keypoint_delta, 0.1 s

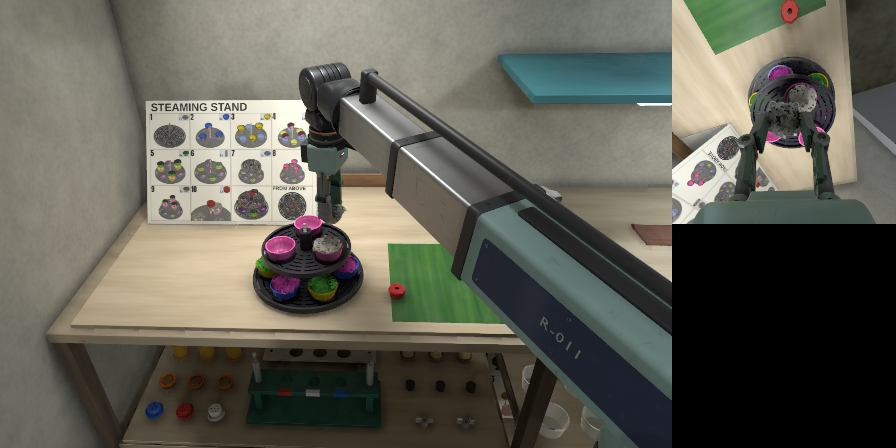R -23 471 785, 0 100 0, -35 0 -94, 41. Base. Camera 1456, -1 55 84, 100 3 0

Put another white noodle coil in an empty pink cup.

R437479486499500496502500505 B500500500
